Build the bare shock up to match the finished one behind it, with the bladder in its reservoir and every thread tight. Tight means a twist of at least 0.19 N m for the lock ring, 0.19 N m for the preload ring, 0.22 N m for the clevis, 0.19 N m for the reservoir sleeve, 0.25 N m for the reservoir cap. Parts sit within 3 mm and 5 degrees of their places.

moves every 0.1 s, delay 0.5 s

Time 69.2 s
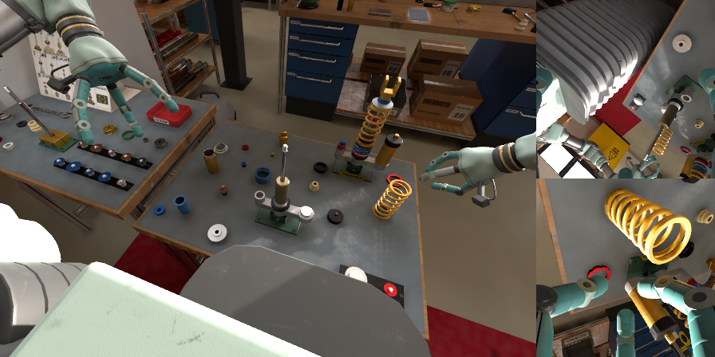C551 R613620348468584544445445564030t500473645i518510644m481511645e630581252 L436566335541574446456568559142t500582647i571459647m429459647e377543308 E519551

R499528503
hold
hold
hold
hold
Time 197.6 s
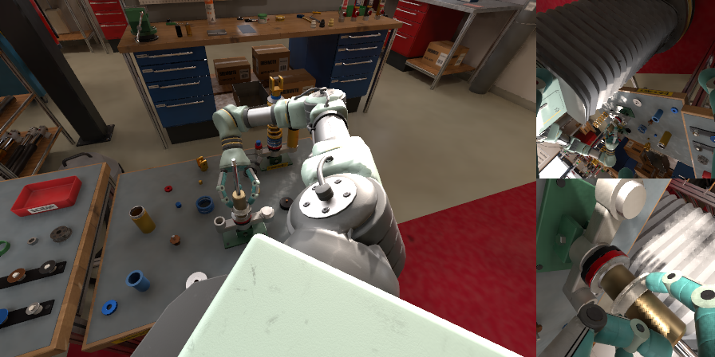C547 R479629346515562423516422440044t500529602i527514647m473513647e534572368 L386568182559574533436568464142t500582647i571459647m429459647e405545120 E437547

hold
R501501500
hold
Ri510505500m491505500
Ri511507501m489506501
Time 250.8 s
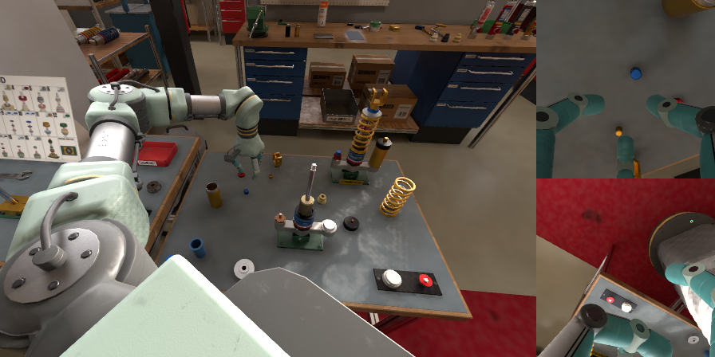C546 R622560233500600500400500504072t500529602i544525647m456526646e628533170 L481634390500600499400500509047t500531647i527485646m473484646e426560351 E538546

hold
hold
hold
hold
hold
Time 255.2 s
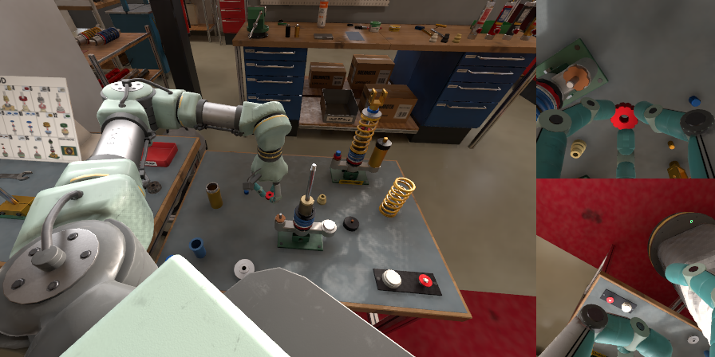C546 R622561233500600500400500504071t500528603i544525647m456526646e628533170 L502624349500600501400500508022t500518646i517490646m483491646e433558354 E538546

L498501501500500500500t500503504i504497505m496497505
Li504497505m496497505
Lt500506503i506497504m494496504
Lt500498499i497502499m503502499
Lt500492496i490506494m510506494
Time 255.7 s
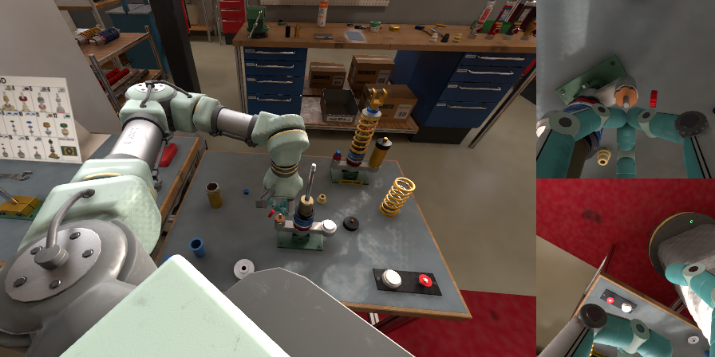C546 R622561233500600500400500504071t500529603i544525647m456526646e628533170 L508624340500600500400500508000t500509642i507496641m493497641e440559355 E538546

L498500501t500491496i489506494m511506494
L496498507500499500500t500502500i500500499m499499499
L492498517500498500500t500516502i513492502m486492502
L487501533500496500500t500520502i520488503m480488503
L481507547500495500500t500518502
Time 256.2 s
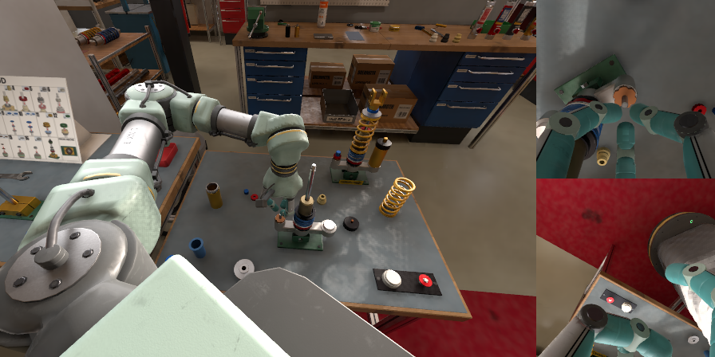C546 R622561233500600500400500504072t500529602i544525647m456526646e628533170 L507624341500600500400500508002t500510645i508496644m493496644e439559355 E538546

L475517555500494500500
L469526557500494500500
L466536555501493499500
L464543551501493499500
L465549546501493500500
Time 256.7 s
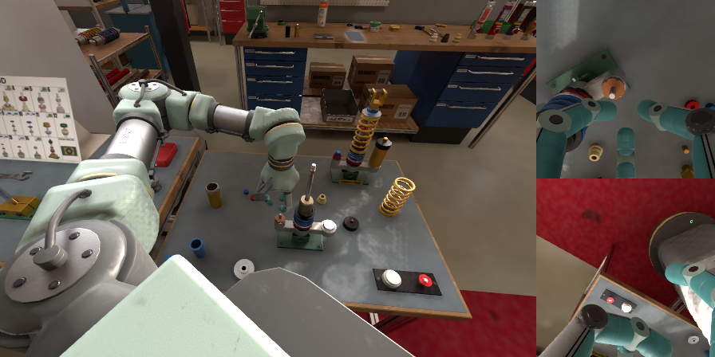C546 R622561233500600500400500504071t500529603i544525647m456526646e628533170 L505624347500600500400500506031t500525646i520489646m480489646e437558355 E538546

L470551540501494500500
L477545530501495500500
L485535519501496500500e502512499
L492521510e502504500
hold
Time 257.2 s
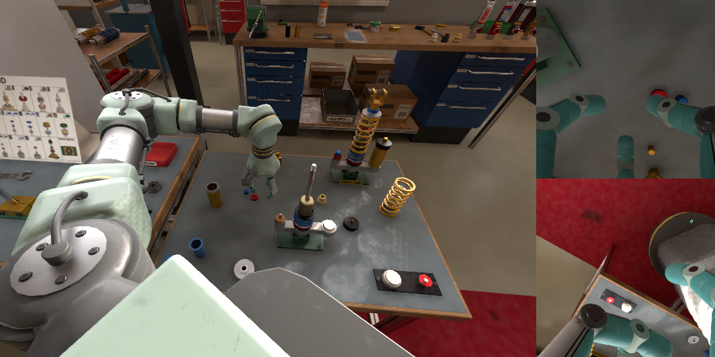C546 R622561233500600500400500504071t500529603i544525647m456526646e628533170 L493637370500600500400500496046t500531647i527485647m474485646e427563351 E538546

hold
hold
L500501499
hold
L500503499
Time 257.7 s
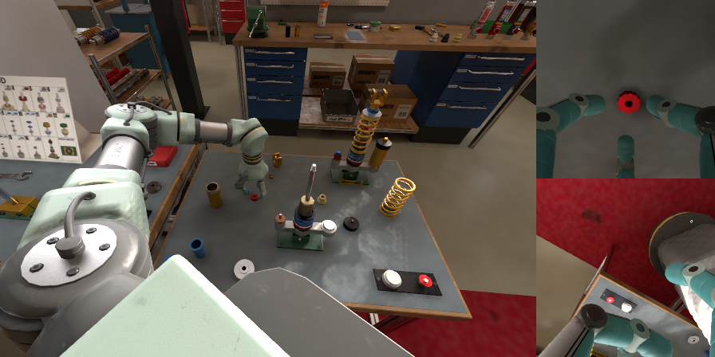C546 R622561233500600500400500504072t500529602i544525647m456526646e628533169 L487650378500600500400500491046t500531647i527485647m474485646e426568350 E538546

L499509499
L499516499
L498520499
L499520498
L499514498
hold
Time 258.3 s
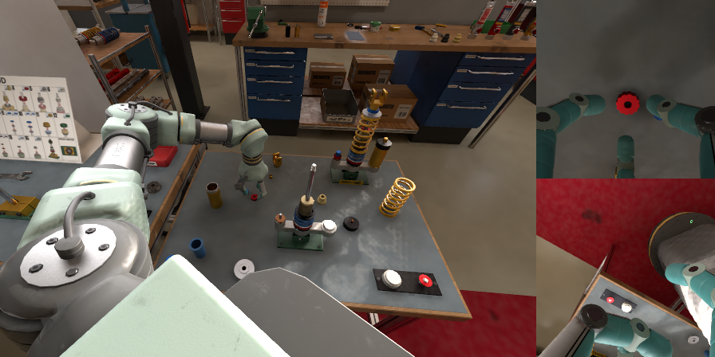C546 R622561233500600500400500504072t500529602i544525647m456526646e628533170 L487651378500600500400500491046t500531647i527485647m474485646e426568350 E538546

L499503499
hold
hold
hold
hold
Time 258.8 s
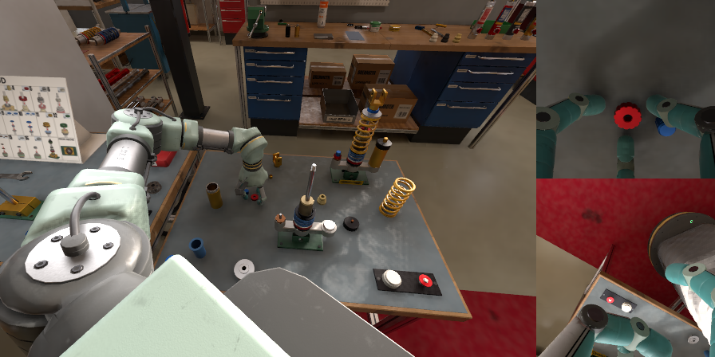C546 R622561233500600500400500504071t500529603i544525647m456526646e628533170 L486657378500600500400500491046t500531647i527485647m474485646e427571350 E538546

L499501500
Li501500500
hold
L499501500
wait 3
Lt500498500i499501500m501501500
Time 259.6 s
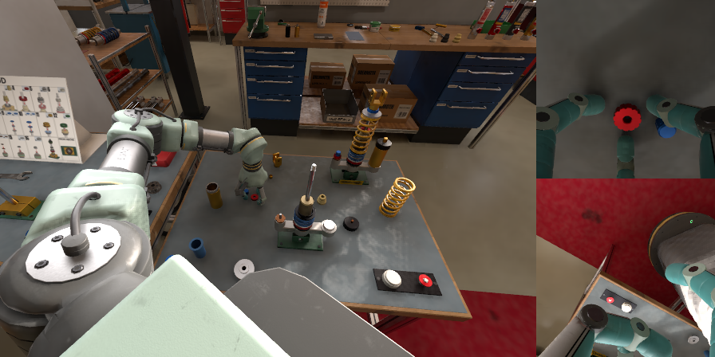C546 R622561233500600500400500504072t500529602i544525647m456526646e628533170 L486657378500600500400500491046t500531647i527484646m474485646e427571350 E538546

Lt500489500i492505500m508505500
Lt500488500i490506500m510506500
Lt500487500i490506500m510506500
Lt500491500i489506500m511506500
Lt500499500i495502500m501500500
Lt500496497i495502497m505502497
Lt500493495i491504494m509505494
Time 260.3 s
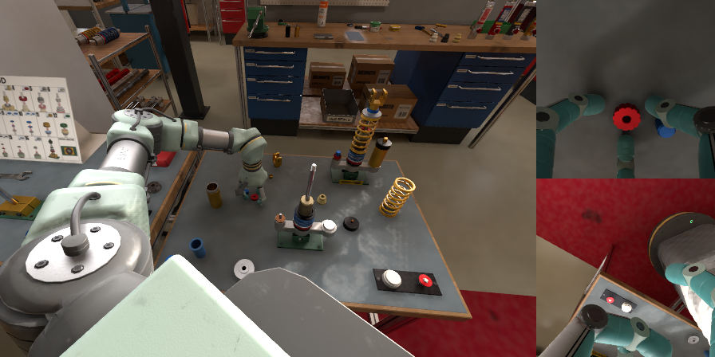C546 R622561233500600500400500504071t500529603i544525647m456526646e628533170 L486657378500600500400500491042t500528647i526485647m475486647e427571350 E538546

Lt500490495i489506493m512507493
Lt500492496m511506494
L499496499i490506495m510506495
L499487498t500493497i490505496m510505495
L502474493500502500500
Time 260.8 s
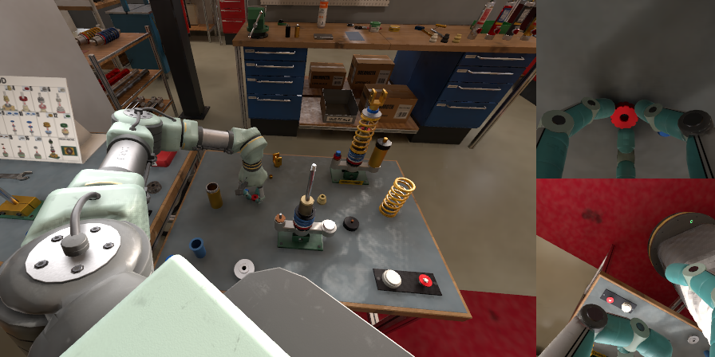C546 R622561233500600500400500504071t500528603i544525647m456526646e628533170 L486657378500600500400500491024t500518647i518490647m482490647e427571350 E538546

L506461485500504500500
L513453473500506500500
L518450464500506500500
L524453457500506500500
L527458453500506500500m509505496
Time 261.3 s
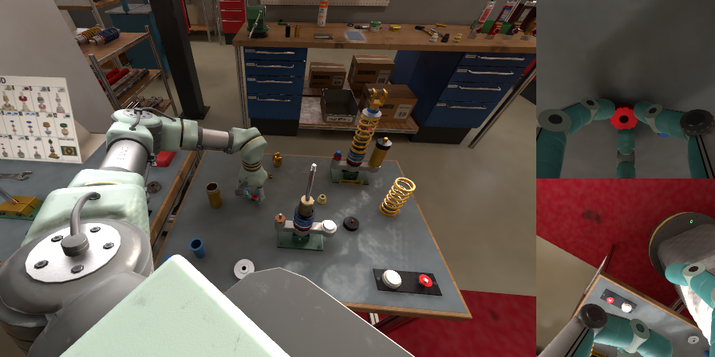C546 R622561233500600500400500504072t500529602i544525647m456526646e628533170 L486655378500600500400500491023t500518646i518490646m483491646e426570350 E538546

L530463450500507500500
L531466447499506500500
L531471445499506500500e530488510
L531475446499505500500e533488511
L525485454500505500500
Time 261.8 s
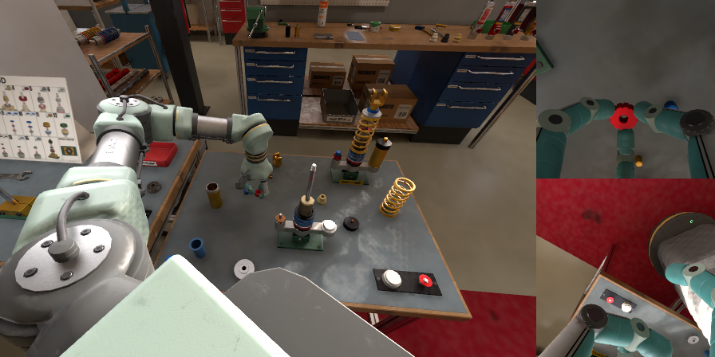C546 R622561233500600500400500504072t500529602i544525647m456526646e628533170 L492637367500600501400500498023t500518646i518490646m483490646e426563351 E538546

L518495466
L510501479
L504502490499501500500
hold
hold
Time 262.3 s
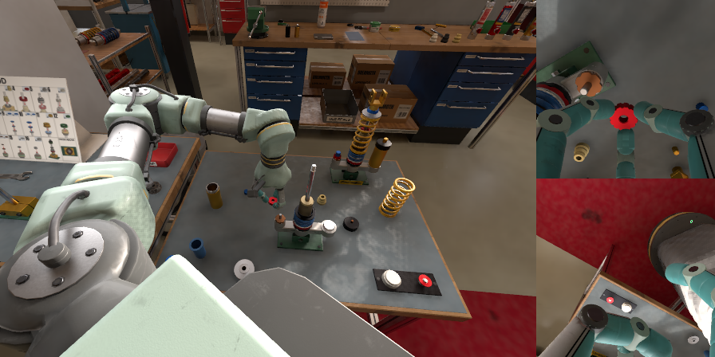C546 R622561233500600500400500504071t500529603i544525647m456526646e628534170 L504626347500600501400500506023t500518646i518490646m483490646e436559354 E538546

hold
hold
hold
L499503500
L498505501
